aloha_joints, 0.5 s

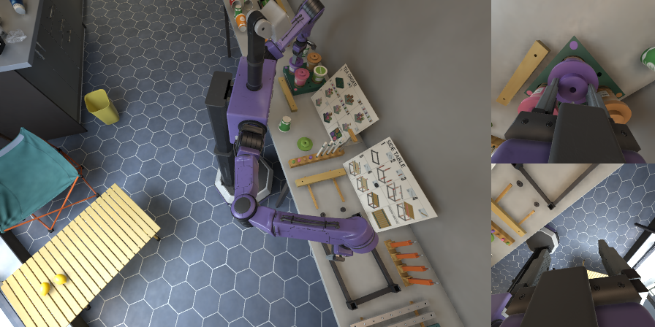R joints 169 80 33 82 -23 -148 58, 412 -571 432, 0 0 -100, 0 -100 0, 94. L joints 135 29 -56 102 52 -44 67, 262 631 147, 0 0 -100, 53 85 0, 54. Torso joints 834. Base. Camera 131 -691 1264, -7 40 -91, 99 17 0
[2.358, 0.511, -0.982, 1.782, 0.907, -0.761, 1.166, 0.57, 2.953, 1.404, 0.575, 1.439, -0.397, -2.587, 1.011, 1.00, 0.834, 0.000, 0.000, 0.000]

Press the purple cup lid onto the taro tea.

[2.360, 0.510, -0.983, 1.781, 0.906, -0.763, 1.168, 0.47, 2.954, 1.408, 0.575, 1.439, -0.399, -2.588, 1.011, 1.00, 0.834, 0.000, 0.000, 0.000]
